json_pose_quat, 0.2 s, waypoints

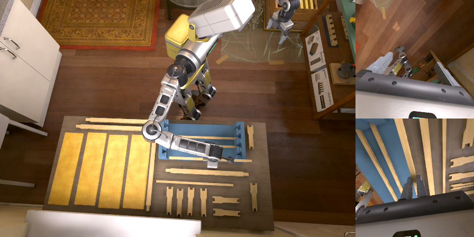R 382 -433 135, -1 0 -100, 51 -86 -1, 11. L 329 360 251, 0 0 -100, 87 -50 0, 110. Base. Camera 378 -642 1293, -22 25 -94, 83 55 -5
{"right": {"position": [0.382, -0.433, 0.135], "rotation": [0.003, -0.965, -0.264, 0.005], "gripper": 0.011}, "left": {"position": [0.329, 0.360, 0.251], "rotation": [0.000, -0.865, -0.501, 0.000], "gripper": 0.110}, "base": [0.000, 0.000, 0.000]}

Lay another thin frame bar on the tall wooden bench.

{"right": {"position": [0.416, -0.434, 0.105], "rotation": [0.000, -0.965, -0.264, 0.002], "gripper": 0.000}, "left": {"position": [0.329, 0.360, 0.250], "rotation": [0.001, -0.866, -0.500, 0.000]}}
